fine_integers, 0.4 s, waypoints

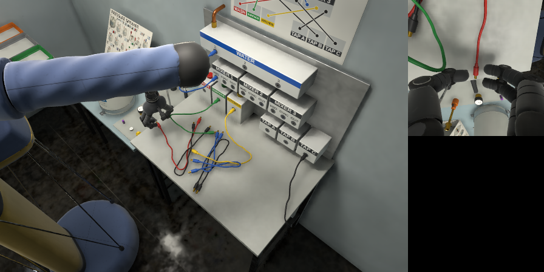R 629 -78 861, 2 9 -100, -99 17 0, 26, tips 0 -25 159, 15 24 160, -15 24 160. Base. Camera 254 -969 1961, 35 49 -80, 76 -64 -6
62893,-7781,86134,-19788,23440,843,2649,0,-2512,15864,1517,2379,16006,-1517,2393,16029,0,0,0

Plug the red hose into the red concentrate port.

62916,-6580,81235,-19188,23937,785,2635,0,-2505,15866,1517,2369,16013,-1517,2380,16033,-1,3,2
